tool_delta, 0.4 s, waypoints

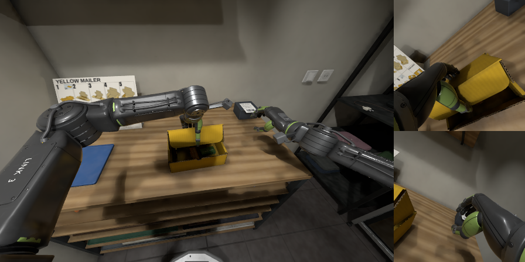R 247 327 447, -30 74 60, -8 -65 76, 36, tips 15 21 124, 21 72 126, 4 72 125, -12 73 122, -27 74 109. L -8 367 411, 1 100 -7, 19 -7 -98, 90, tips 15 6 124, 21 -99 125, 4 -99 125, -13 -95 121, -27 -94 107. Base. Head 0 40. Camera 501, 0 64 77, 100 0 0

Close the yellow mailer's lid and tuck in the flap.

R500500500t500500500i501501500l500500500 L500509522525500500480t500491501i500505501m500504501r500503500l500499500 B500500500
